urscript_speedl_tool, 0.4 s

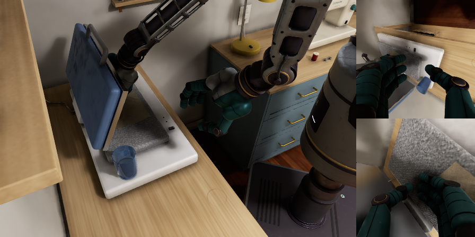R -325 724 936, -52 81 26, 74 58 -33, 16, tips 0 -24 232, 37 21 235, 0 21 234, -37 20 234. L 68 610 665, -48 79 38, 37 58 -72, 60, tips 0 46 232, 37 -42 235, 0 -43 234, -37 -43 234. Camera 1625, 0 69 72, 100 1 0

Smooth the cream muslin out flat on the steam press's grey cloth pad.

speedl(in_tool([0.000, 0.003, 0.008, -0.01, 0.01, 0.01]), a=5) # right
rq_move(234) # right
set_thumb([0.000, 0.000, 0.000]) # right
set_index([0.000, 0.000, 0.000]) # right
set_middle([0.000, 0.002, 0.001]) # right
set_ring([0.000, 0.005, 0.004]) # right
speedl(in_tool([0.000, 0.000, 0.000, 0.00, 0.00, 0.00]), a=5) # left
rq_move(178) # left
set_thumb([0.000, 0.000, 0.000]) # left
set_index([0.000, 0.000, 0.000]) # left
set_middle([0.000, 0.000, 0.000]) # left
set_ring([0.000, 0.000, 0.000]) # left
